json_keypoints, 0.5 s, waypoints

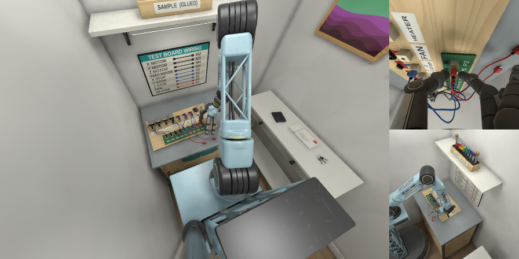R 541 -100 68, -1 54 -84, -100 -3 0, 20, tips 0 -23 176, 30 125 157, 0 20 178, -30 121 160. Base. Camera 5 177 900, 50 -20 -84, -37 -93 0
{"arm": {"points": [542.6, -164.8, 168.7, 561.0, -98.9, 68.1, 520.9, -100.1, 67.9], "thumb": [0.0, -23.0, 176.1], "index": [30.3, 124.8, 156.8], "middle": [0.0, 20.5, 177.9], "ring": [-30.3, 120.9, 160.4]}, "base": [0.0, 0.0, 0.000]}

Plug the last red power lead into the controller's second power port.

{"arm": {"points": [543.1, -163.9, 167.0, 554.8, -98.2, 66.4, 528.0, -99.0, 66.3], "thumb": [0.0, -15.1, 176.1], "index": [30.3, 124.7, 157.0], "middle": [0.0, 14.1, 178.0], "ring": [-30.3, 124.7, 156.7]}, "base": [0.1, -0.1, 0.000]}
